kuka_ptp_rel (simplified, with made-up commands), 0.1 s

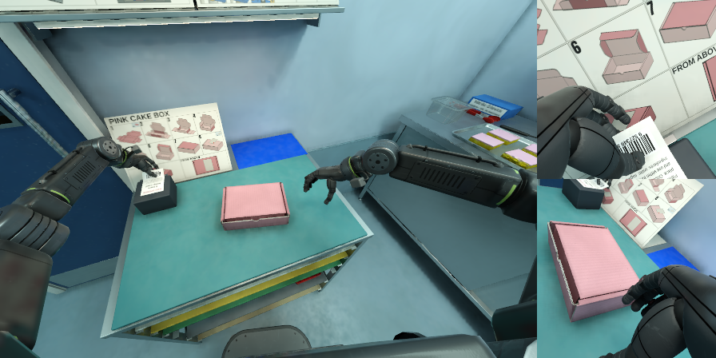R joints 88 68 -96 116 97 -45 5, 462 -184 1025, -17 19 -97, 74 67 0, 58, tips 13 4 105, 18 75 105, 3 75 105, -11 75 102, -23 77 91. L joints 70 43 -65 43 83 -56 15, 673 394 959, -8 -34 -94, -95 -24 17, 19, tips 13 -29 104, 18 -76 106, 3 -45 105, -11 -57 102, -23 -73 92. Torso joints 780. Base. Head -5 46. Camera 133 -8 1451, 69 -6 -72, -9 -100 0

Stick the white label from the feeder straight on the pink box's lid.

R: GRIP(58.2)
L: PTP_REL {A1 0.04, A2 0.41, A3 -0.03, A4 0.77, A5 -0.12, A6 -0.18, A7 0.47}
L: GRIP(3.6)
